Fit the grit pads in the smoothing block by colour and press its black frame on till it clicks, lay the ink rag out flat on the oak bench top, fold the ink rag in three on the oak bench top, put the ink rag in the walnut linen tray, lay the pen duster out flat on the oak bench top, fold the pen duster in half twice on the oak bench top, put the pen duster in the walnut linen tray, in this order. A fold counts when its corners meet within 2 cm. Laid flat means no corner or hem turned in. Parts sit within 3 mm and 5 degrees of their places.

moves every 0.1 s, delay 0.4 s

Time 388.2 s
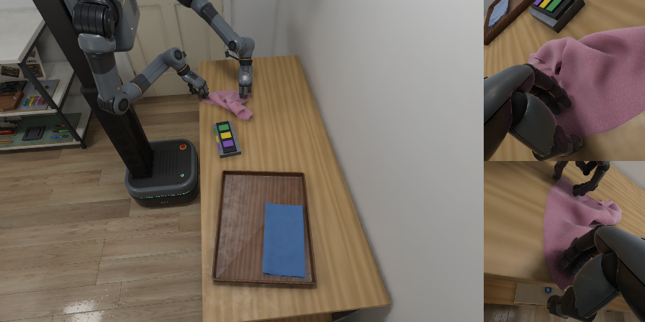C554 R443734523490599502595510470039t517519623i526574625m506575624r487540567e375683454 L499735528499600509496491600039t517481624i526426624m506425624r487460567e436647594

R500501497500496500500 L500503512501492501500
R501501496500496501500 L498503514500490500500i500502500
R501501495500496501500 L497503515500490500500
R500501495500495500500 L497503516501489500500i500503500e494497518
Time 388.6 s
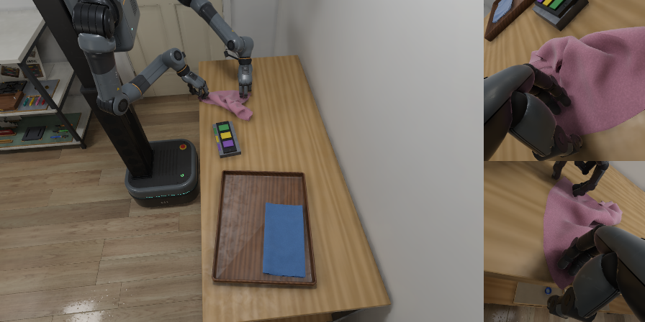C554 R443734523490600502596510472039t517519623i526575625m506575624r487540567e375682452 L499734529499600508491492599041t517481624i526423625m506425625r487460567e435647597

R499501495500495500500 L496503516501488500500i500503499
R499501495500495500500 L495503517501488500500i500503499
R500501495500494500500 L494503516500487500500
R500501495500494500500i500500499 L493502516500487500500i500501500
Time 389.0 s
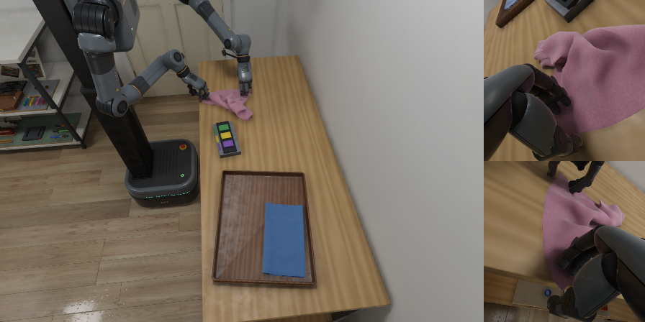C554 R443734521490599502597510478039t517519623i526575625m506575624r487540567e375682449 L498734534497600508478492597041t517481624i526423625m506425625r487460567e433647603

R500501494500495500500i500500499 L492502516500488501500
R500501494500495500500i500500501 L491502515500488501500
R500501494500495500500i500500501 L490502515501487500500
R500500495500495500500 L489502515501487500500
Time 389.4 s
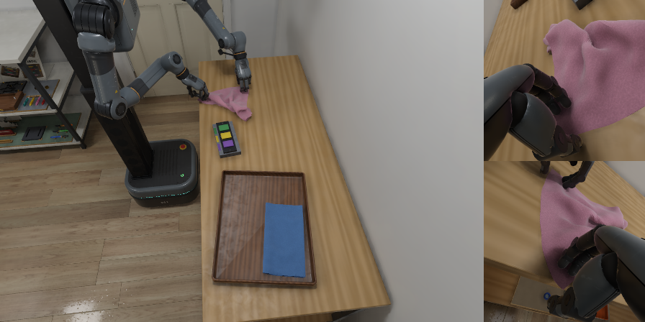C554 R443734519491600501599509486040t517519623i526575625m506575624r487540567e375681445 L496735540497600507461492592039t517481624i526426624m506425624r487460567e429646611

R499501495500494500500 L488502514500488500500
R499501495499494500500 L488503514500488500500
R499501495500495500500 L487503513500488501500
R500501494500495500500 L485503513500487501500
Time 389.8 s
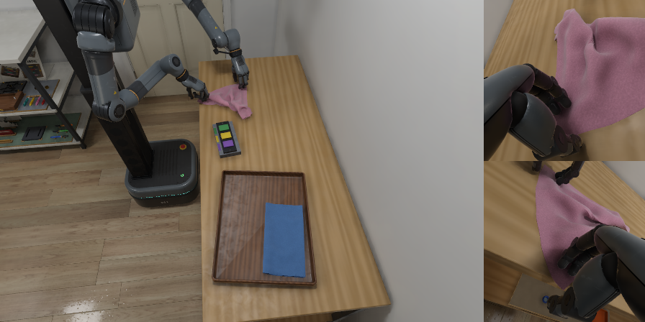C554 R443734516491600500599509494039t517519623i526575625m506575624r487540567e376680440 L493735546495600506445492583039t517481624i526426624m506425624r487460567e422648617

R500501494500495500500 L484503513501487500500
R499501495500495500500 L484503513501488500500i500500501
R499501495500494500500 L484503512500488501500
R499501494500494500500 L483503511500487501500
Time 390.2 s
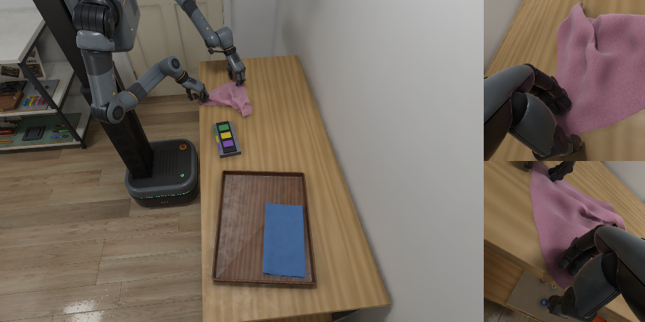C554 R443734514492600499600509503039t517519623i526575625m506575624r487540567e376678436 L488735551495600505431493572039t517481624i526426624m506425624r487460567e414651623

R500501494500495500500 L482503511501487501500i500501500
R499501495500495501500 L481503511501487501500
R499501495500495501500e506494489 L481502510501488501500
R499501495500495500500 L480502508501488500500i500501499
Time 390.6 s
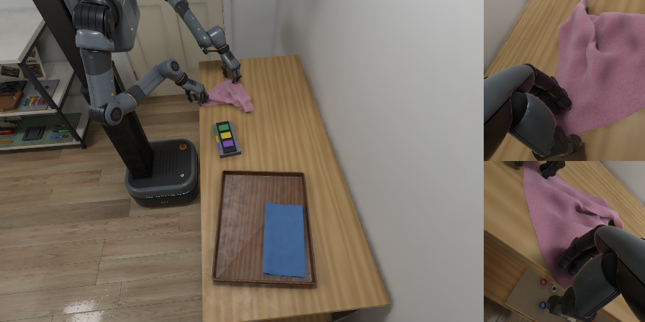C554 R442734512492600499599508511039t517519623i526575625m506575624r487540567e377676432 L481735556494600503419494559040t517481624i526425625m506425625r487460567e404654626

R500501494500494500500 L480503507501488500500e478505502
R499501494500494500500i500499499 L479503506500487501500
R499501494499495500500 L478502506500487501500
R499500495500495500500 L477502504500487500500
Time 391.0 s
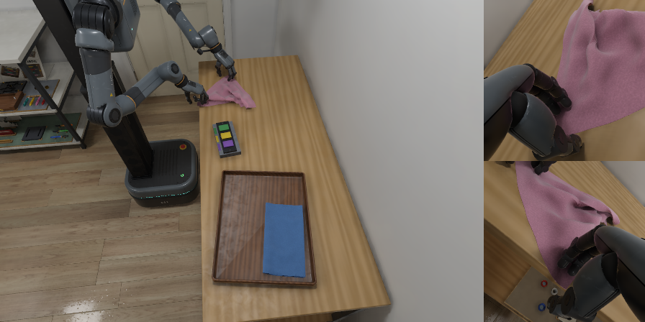C554 R442734510492600498598508519040t517519623i526575625m506575624r487540567e378674427 L474735560493600502410493543040t517481624i526425625m506425625r487460567e394658628

R499500495500494500500 L477502503501488500500
R499500495500494500500i500500501 L477502502501488501500
R498500495500495500500 L476502500500487501500
R498500495500495500500 L476502499500487500500
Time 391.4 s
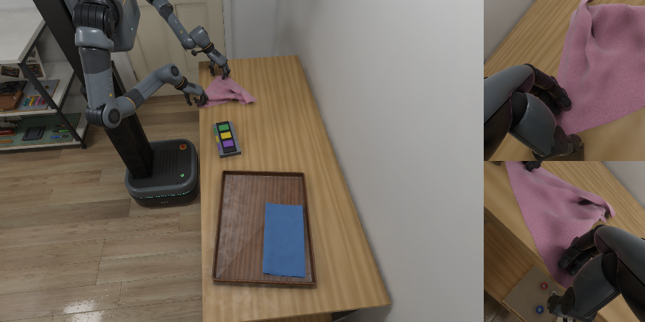C554 R442734507493600497596508527039t517519623i526574624m506575624r487540567e379671423 L465735562494600501404494526040t517481624i526425624m506425624r487460567e384660629

R498500495500495500500 L475502498500488500500e480506494
R499501494500494500500 L475502497500488501500
R499501494500495500500 L476502496500488501500i500500501
R499501495500495500500 L477502495500488501500
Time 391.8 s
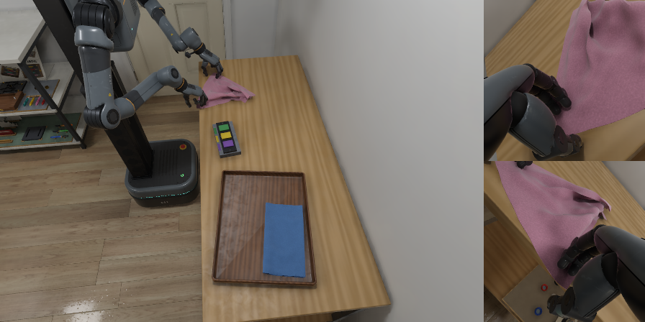C554 R441734505493600497593507535039t517519623i526575625m506575624r487540567e380668419 L456735562494600500400494508040t517481624i526425624m506425624r487460567e374663627

R499501495500495500500i500500499 L478502495500489501500
R499501495500496500500 L479503495500490501500i500502500
R499500496500496500500i500501500 L482503495501491501500
R499500498500497500500 L485503496501493501500
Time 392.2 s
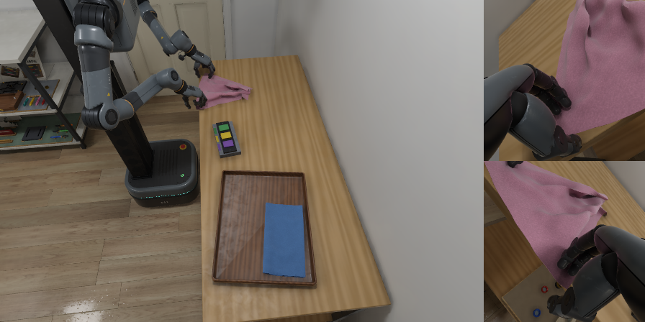C554 R441734503494600496590507542039t517519623i526575625m506575624r487540567e381665415 L446735561495600498401494490040t517481624i526425624m506425624r487460567e365665624

R500500498500498500500 L489503497500495501500i500502500
L492503498500496501500
R500501499500499500500i500499500 L493503499500497501500i500503500
L495503499
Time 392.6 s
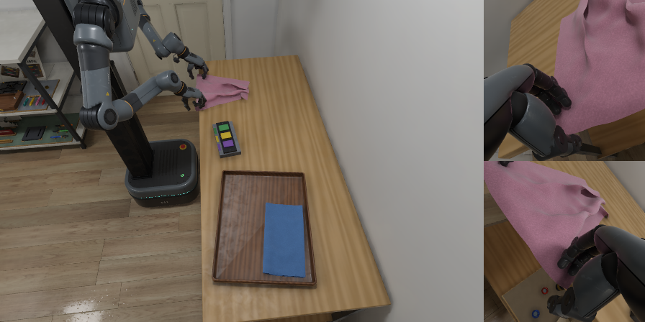C554 R440734501494600496587507548039t517519623i526575624m506575624r487540567e382662413 L438735558495600498403495475040t517481624i526424625m506425625r487460567e357668619

L497503499500499501500i500502499
L498503500m500501500
hold
hold
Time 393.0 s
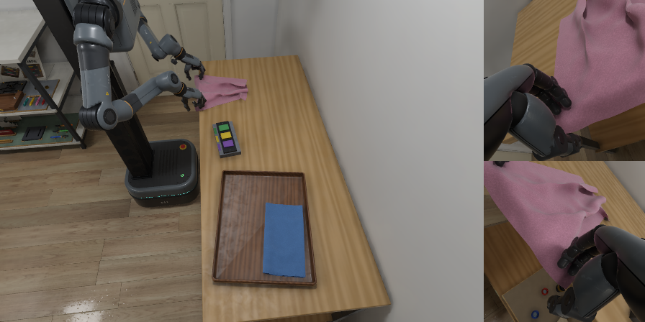C554 R440734500495600496586507550040t517519623i526575625m506575624r487540567e383661412 L435735557496600497405495469040t517481624i526425625m506425625r487460567e355669617

hold
hold
hold
R500499500 L499501500500500500500i500499501m500499501
R500498500500500498500 L499500500500500499500
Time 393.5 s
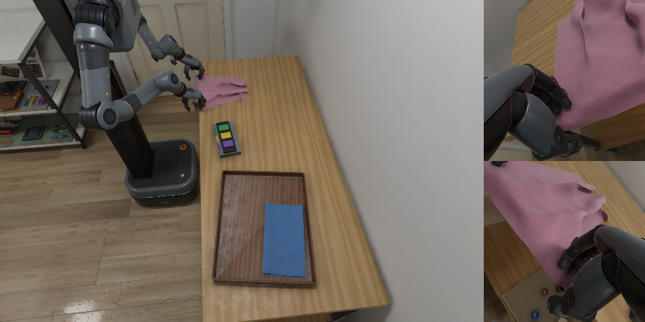C554 R440734500495600496586506550039t517519623i526575624m506575624r487540567e383661412 L434735557496600498405495469039t517481624i526427624m506426624r487460567e354669617

R499497500501501495500 L498498500501501496500e499495505
R498496500502503492500 L497496501502503493500i500499500m500499500
R497496500503504489500 L496496502503504489500
R495498501504505486500 L494497501503504485500
R493499501505506483500e461501511 L494499501504505483500
R493501501505506482500 L494501501504505483500
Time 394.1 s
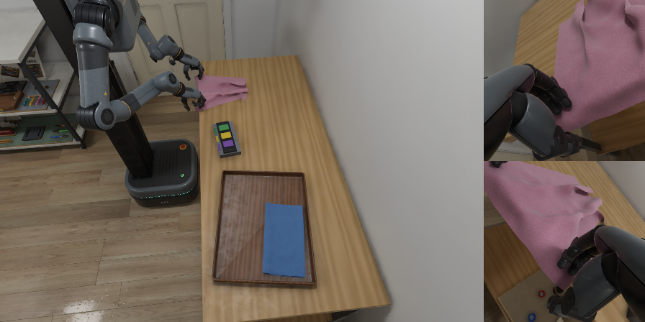C554 R440733500499600497587502549039t517519623i526574624m506575624r487540567e381661412 L434734557500600499405500470040t517481624i526426625m506425625r487460567e354668617

R494504501505506482500 L494503501504505483500
R495507501505506483500e479502513 L494506501504505483500
R495509502505506483500 L495507501503506482500
R496508502505506482500 L496507501503506482500
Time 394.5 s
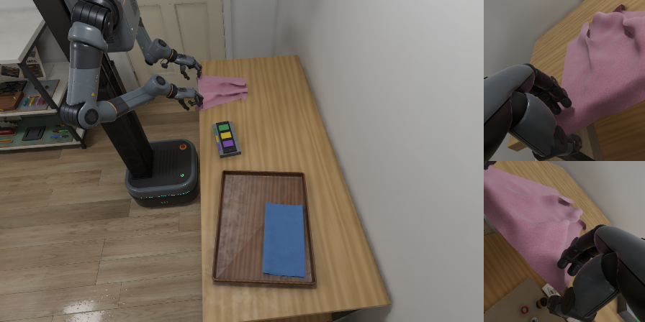C554 R439732500521598503589480542039t517519623i526574624m506575624r487540567e367661414 L432733558522598504405522477040t517481624i526425625m506425625r487460567e350665620

R497508502505506482500 L497508502504505483500e510503501
R499507502506505483500 L499508502504505483500
R500507502505505484500 L500507502504505483500
R500507502505505485500 L500507502504505485500
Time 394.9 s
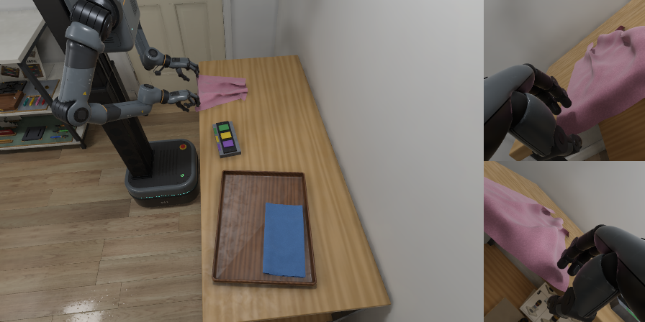C554 R437735501546589506584455531039t517519623i526574624m506575624r487540567e357662420 L431735559547588507413547487040t517481624i526425625m506425625r487460567e349663621

R500506503504504487500 L501505502503504488500
R500505502503503490500 L501504501502503490500
R500503501501502495500 L500503500501502494500
R501501500500501498500 L501501501
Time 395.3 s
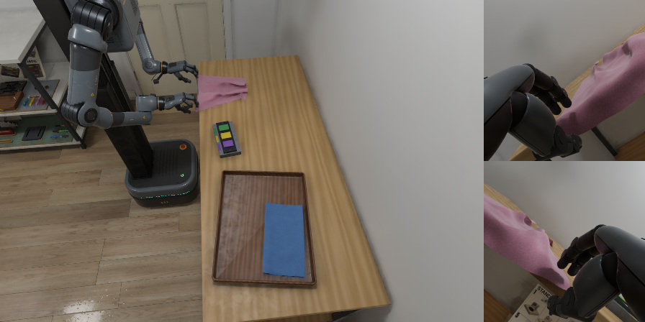C554 R437737502567574508571433520039t517519623i526574624m506575624r487540567e361667423 L431738559568573509427568497040t517481624i526425625m506425625r487460567e353665620

R506500500500501499500 L506500501
R510500501 L511500501500500500500
R514500501 L514500501
R514500501 L514500502
